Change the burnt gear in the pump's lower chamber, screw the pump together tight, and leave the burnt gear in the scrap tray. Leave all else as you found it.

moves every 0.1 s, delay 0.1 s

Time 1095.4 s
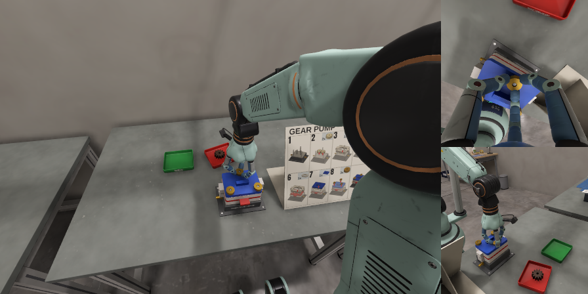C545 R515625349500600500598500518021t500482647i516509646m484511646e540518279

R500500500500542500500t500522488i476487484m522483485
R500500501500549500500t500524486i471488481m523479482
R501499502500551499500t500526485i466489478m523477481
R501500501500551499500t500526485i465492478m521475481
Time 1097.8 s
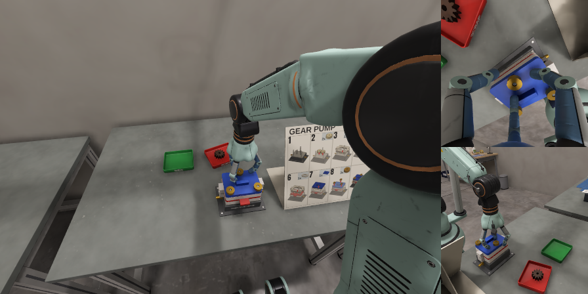C545 R515625349500600500553500415060t500462646i533519647m467518646e540518279

R500479498
R501474496
R505474487
R508475477
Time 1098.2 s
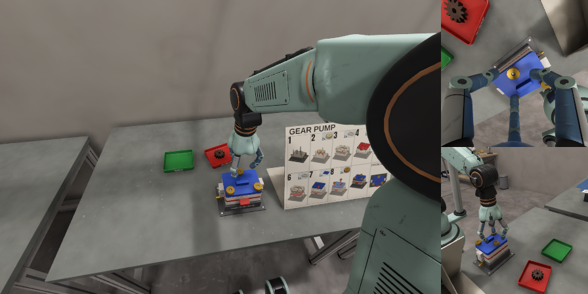C545 R516615348500600500553500415060t500462646i533519647m467519647e541516275

R510479469
R510484467
R508489475
R505494485
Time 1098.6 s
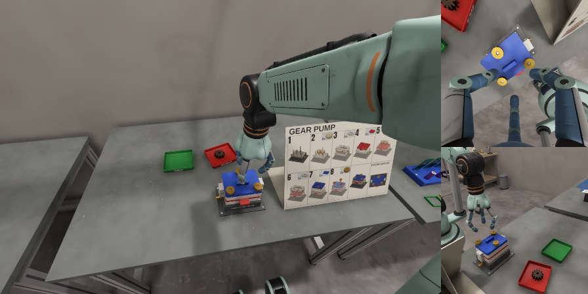C545 R520607335500600501553501415060t500462646i533519647m467519647e546511260

R503498493
hold
hold
hold
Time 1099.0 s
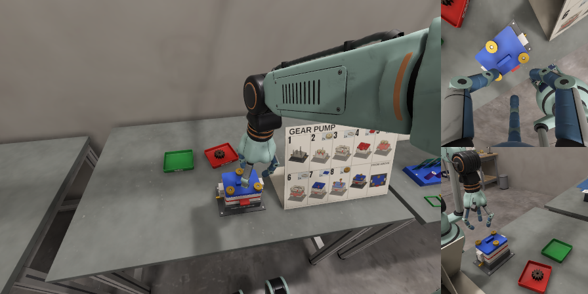C545 R521606332500600500553500415060t500462646i533519647m467519647e548511256

hold
hold
hold
hold
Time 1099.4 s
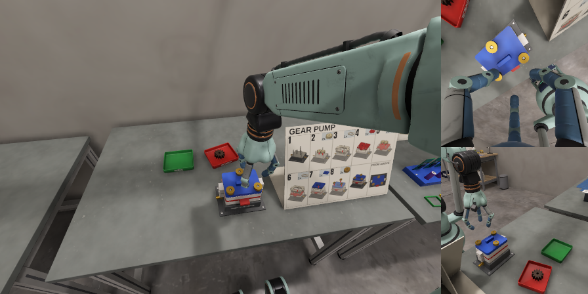C545 R521606332500600500553500415060t500462646i533519647m467519647e548511256

hold
hold
hold
hold
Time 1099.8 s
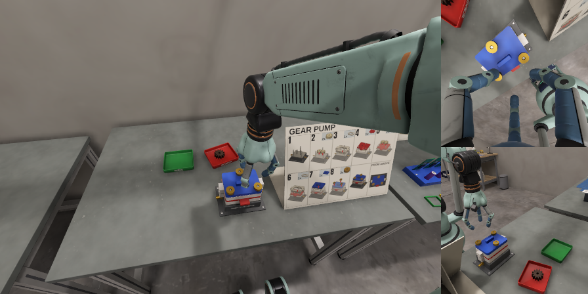C545 R521606332500600500553500415060t500462646i533519647m467519647e548511256

done
